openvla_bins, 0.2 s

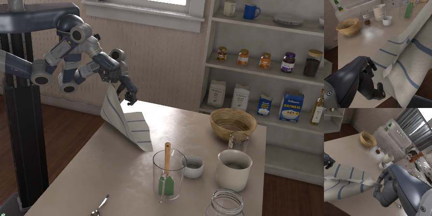R -210 -99 1490, -4 91 41, 98 11 -15, 0, tips 18 37 106, 19 50 107, 6 45 62, -10 43 56, -22 42 51. L -189 -20 1749, -33 93 17, -89 -37 26, 25, tips 16 -19 106, 16 -74 108, 6 -44 74, -10 -40 66, -21 -39 59. Camera 904, 7 -87 -48

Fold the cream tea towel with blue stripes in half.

128 128 128 128 128 128 0 128 128 128 128 128 128 128 128 128 128 128 128 128 128 128 128 129 128 129 130 129 68 128 128 128 128 128 128 128 128 128 128 128 128 128 128 128
